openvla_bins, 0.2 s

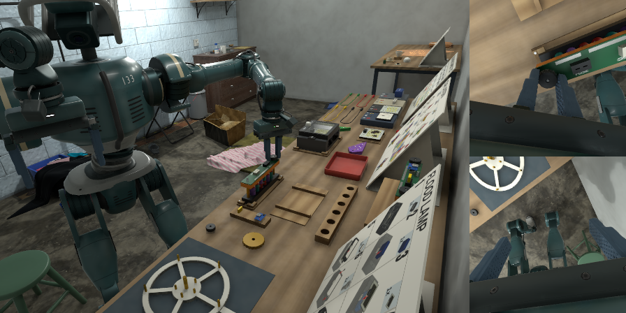R -306 23 561, 6 90 44, -80 30 -51, 110. L 123 -4 990, 6 90 44, -93 21 -29, 24. Base. Camera 1328, -6 -90 -44

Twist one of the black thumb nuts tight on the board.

128 128 128 128 128 128 255 128 128 128 128 129 129 0 128 128 128
